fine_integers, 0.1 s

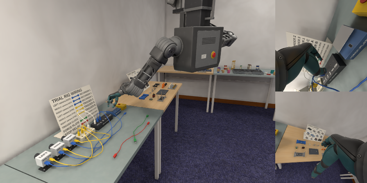R 399 -352 622, 0 0 -100, 100 0 0, 96, tips 15 -12 123, 21 106 124, 4 106 125, -13 107 122. L 546 395 122, -28 58 -76, -88 -48 -5, 18, tips 15 -24 124, 15 -70 125, 7 -43 73, -10 -40 66. Base. Camera -694 1004 681, 77 -56 -30, -60 -80 -4
39882,-35228,62214,-22204,-22215,-1,9600,1494,-1205,12306,2111,10566,12424,395,10633,12532,-1254,10669,12162,54648,39489,12180,-22769,13260,7967,1785,1532,-2384,12384,1520,-6991,12538,662,-4348,7348,-1017,-4047,6551,0,0,0

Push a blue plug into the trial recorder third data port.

39872,-35232,62191,-22208,-22212,1,9600,1492,-1200,12307,2112,10562,12425,393,10631,12533,-1256,10666,12164,54240,38580,11803,-23925,13880,6088,1764,1554,-2361,12382,1516,-6968,12542,659,-4369,7404,-1019,-4046,6561,3,2,-3
